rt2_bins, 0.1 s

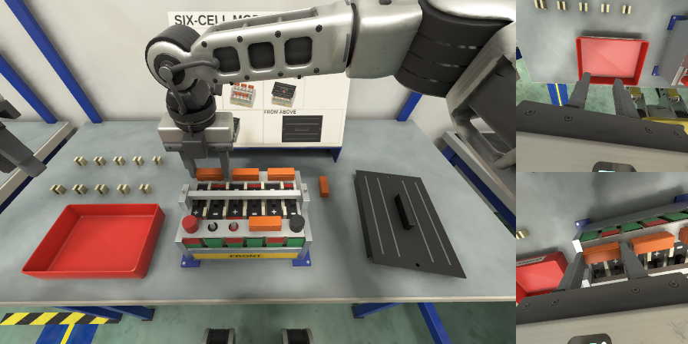R 390 97 124, 0 0 -100, 1 -100 0, 53. L 319 342 217, 0 0 -100, -17 -99 0, 36. Base. Head 0 49. Camera 118 0 431, 66 0 -75, 0 -100 0

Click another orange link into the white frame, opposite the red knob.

0 128 128 125 128 128 128 155 128 128 128 128 128 128 172 128 128 128 128 128
